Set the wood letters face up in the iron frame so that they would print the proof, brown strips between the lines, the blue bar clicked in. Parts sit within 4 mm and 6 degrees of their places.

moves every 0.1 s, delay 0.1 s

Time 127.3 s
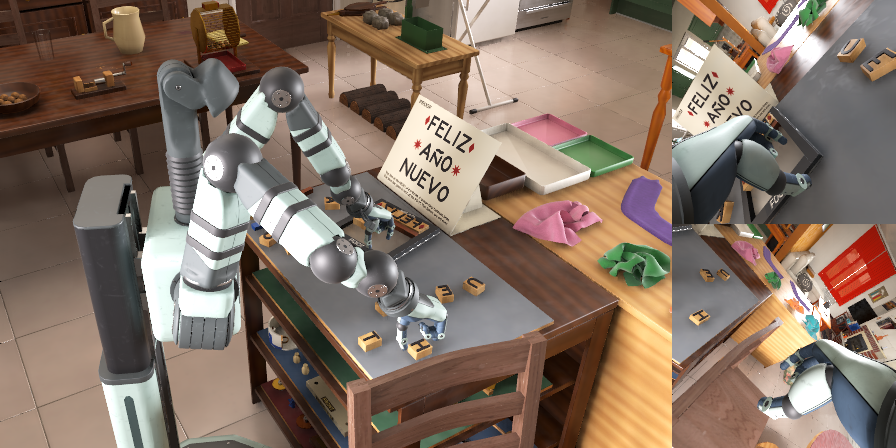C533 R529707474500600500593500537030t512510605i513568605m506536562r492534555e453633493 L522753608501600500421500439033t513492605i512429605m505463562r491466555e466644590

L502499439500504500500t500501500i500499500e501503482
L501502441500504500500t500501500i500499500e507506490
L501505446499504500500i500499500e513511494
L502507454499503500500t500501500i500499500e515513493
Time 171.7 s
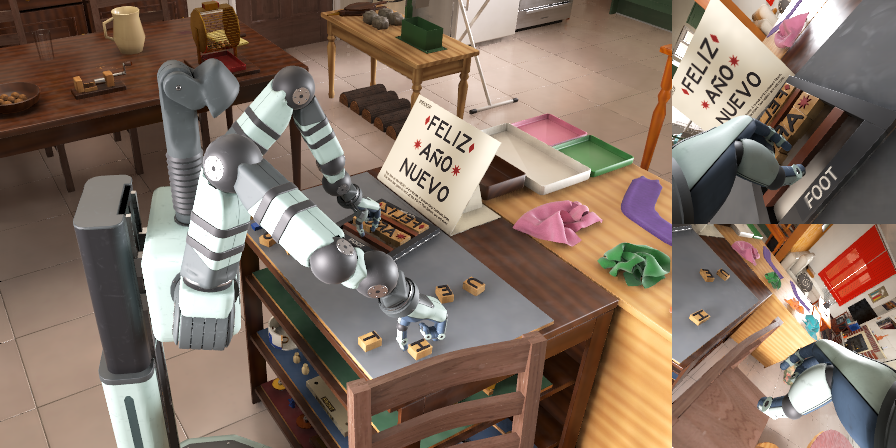C533 R529707473500600500593500537030t512510605i513568605m506536562r492534555e453633493 L516763638500600500422500437014t513479604i513442605m505463554r491465548e470650611

L496497498500550499500i499501500m500500504r500500504e482508541
L496498497499555499500m500500502
L496500496499557499500m500500502e489519538
L495502496500551499500e497520528
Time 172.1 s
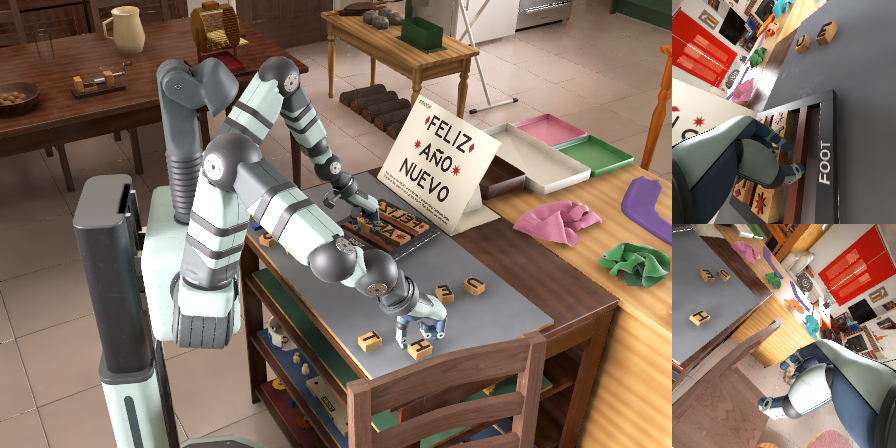C533 R529706474500600500593500537030t512510605i513568605m506536562r492534555e453633493 L515761637500600500401500512012t513478604i513443606m505464561r491466555e462652627

L495503496500542500500e504518517
L497503496500528500500e507514508
L498502498500516500500
hold
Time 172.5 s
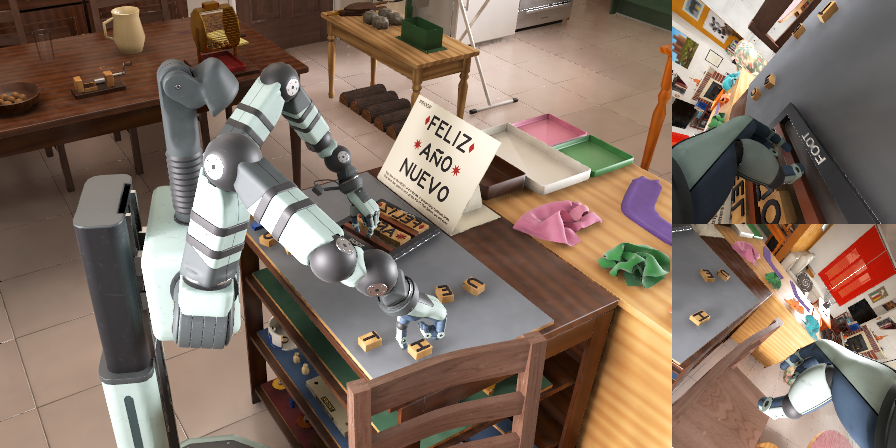C533 R529707474500600500593500537030t512510605i513568605m506536562r492534555e453633493 L513763636500600500426500567012t513478604i513444605m505464562r491466555e463659635

hold
hold
hold
L500505497500500500500
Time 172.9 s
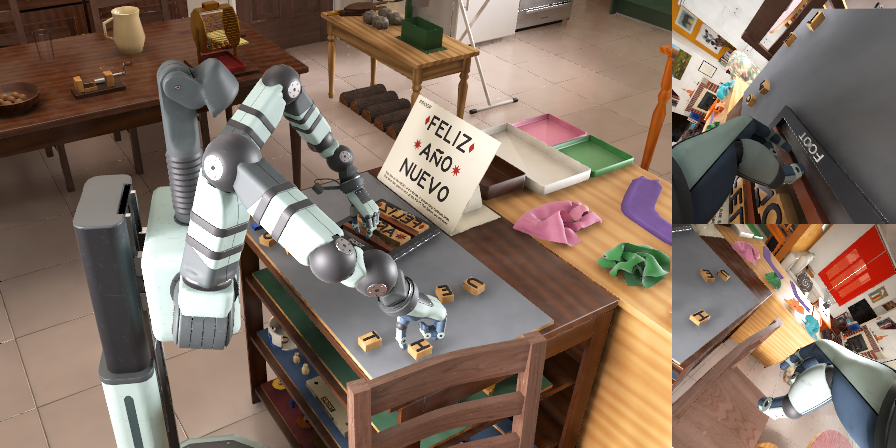C533 R529707474500600500593500537030t512510605i513568605m506536562r492534555e453633493 L513763636500600500430500571012t513478604i513444605m505464562r491466555e463660635

L500510495500501500500
L500510496
L501507499
L504504505
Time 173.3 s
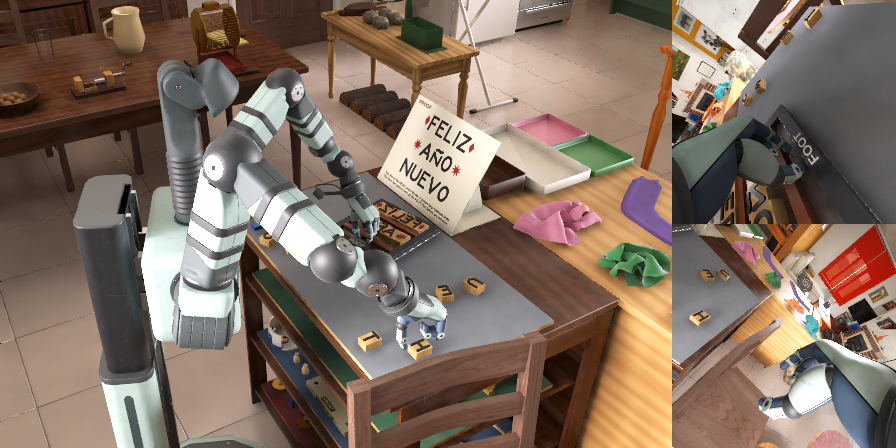C533 R529707474500600500593500537030t512510605i513568605m506536562r492534555e453633493 L513766634500600500430500572012t513478604i513444605m505464562r491466555e465662636

L509501509
L512499511
L513499512
L512499512
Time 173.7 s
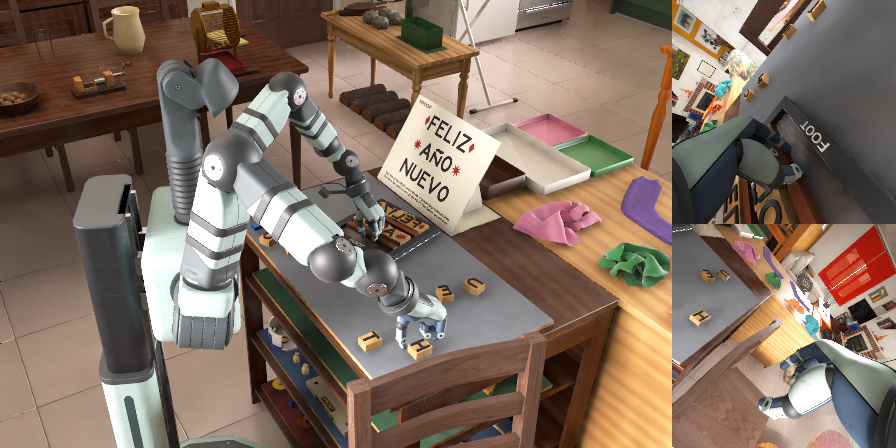C533 R529707474500600500593500537030t512510605i513568605m506536562r492534555e453633493 L518768639500600500430500572012t513478604i513444605m505464562r491466555e466666637

L510500510
L507499507
L504499504
hold
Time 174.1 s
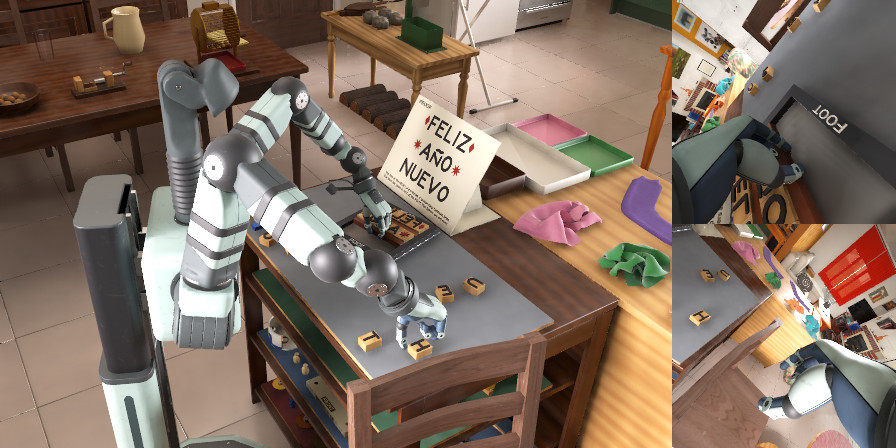C533 R529707474500600500593500537030t512510605i513568605m506536562r492534555e453633493 L522768643500600500430500572011t513478604i513444605m505464562r491466555e467669639

L500499500
Lt499499500
hold
L499499499
L498498497
L496496495t498500500
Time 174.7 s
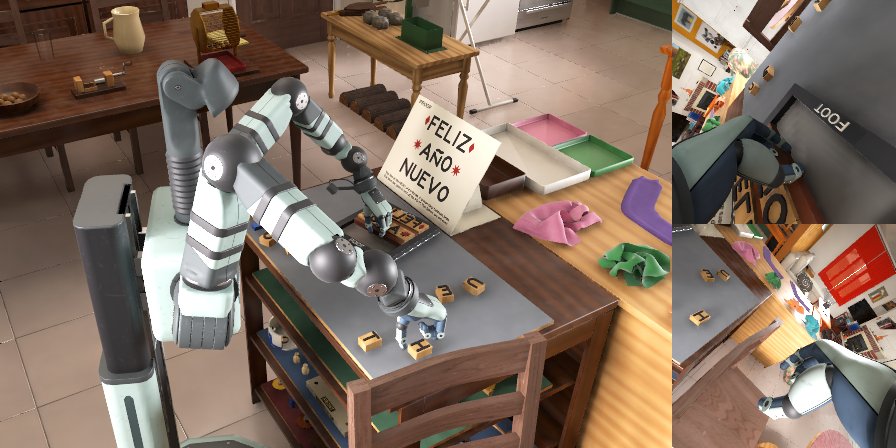C533 R529707474500600500593500537030t512510605i513568605m506536562r492534555e453633493 L522768643500600500430500572011t513478605i513444605m505464562r491466555e467670640

L497486497t499500500
L499475500
L501467502t501500500
L502466503
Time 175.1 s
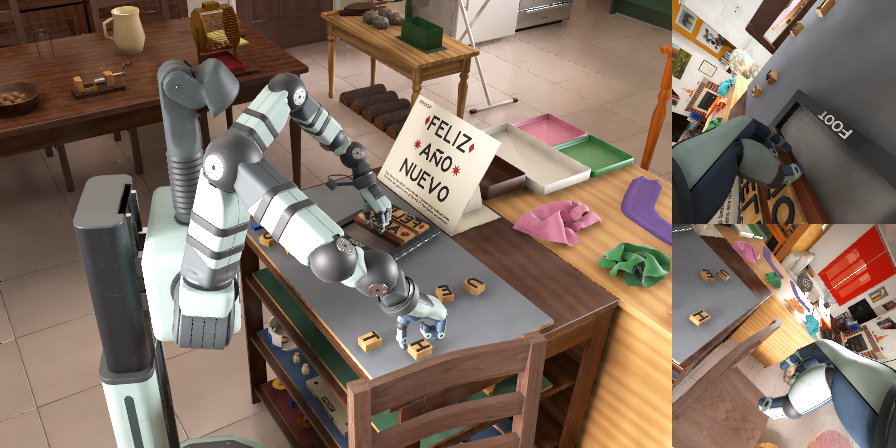C533 R529707474500600500593500537030t512510605i513568605m506536562r492534555e453633493 L521762642500600500430500572011t512477604i513444605m505464562r491466555e465666638

L501477502
hold
hold
hold
